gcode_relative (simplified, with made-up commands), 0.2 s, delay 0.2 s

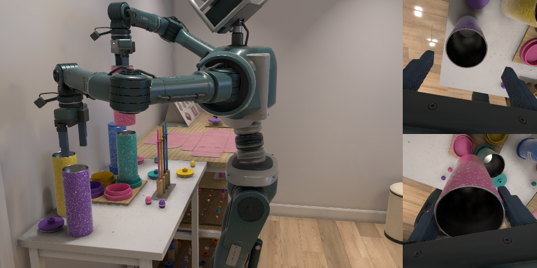R 422 15 445, 0 1 -100, 57 -82 -1, 76. L 466 304 267, 0 0 -100, 0 -100 0, 97. Base. Camera -74 1303 587, 16 -95 -25, -99 -17 0

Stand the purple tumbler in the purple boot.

T1 G91 G1 X4.7 Y9.8 Z-46.5 A0.0 B-0.1 C2.0 S64.0
T2 G91 G1 X0.4 Y0.4 Z-1.0
